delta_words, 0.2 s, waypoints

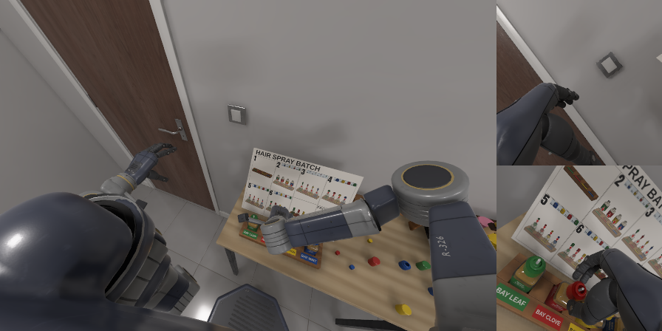R 96 622 257, 0 100 1, 36 0 93, 33, tips 14 23 124, 24 71 125, 6 72 125, -10 43 57, -22 41 52. L -286 439 403, 27 71 66, -27 71 -65, 96, tips 15 12 123, 21 -106 124, 4 -106 125, -13 -107 122, -28 -104 102. Base. Camera 732, 0 74 67, 100 0 0

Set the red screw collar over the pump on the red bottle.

R right 1 near 2 ccw 27 open 5t501497500i500502500m500501501r500498506l501498506 L right 0 tipaway 0 B500500500
